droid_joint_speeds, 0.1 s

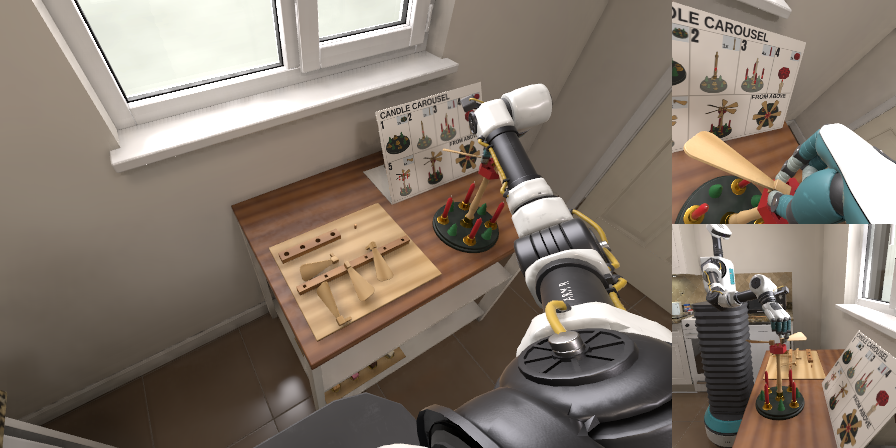R joints 31 50 63 24 -68 33, 478 -692 1051, 4 1 -100, 62 -78 2, 0, tips 16 37 124, 16 59 125, 6 45 63, -11 43 56, -22 42 51. Torso joints 461. Base. Head -28 49. Camera 60 -43 1560, 58 -31 -75, -47 -88 0

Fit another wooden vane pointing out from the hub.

[0.00, -0.02, -0.03, -0.02, 0.03, 0.00, 1.00, 0.000, 0.000, 0.000, 0.000, 0.000, 0.000, 0.000, 0.000, 0.000, 0.000, 0.000, 0.000, 0.000, 0.000, 0.000, 0.000, 0.000, 0.000, 0.00, 0.00, 0.00]
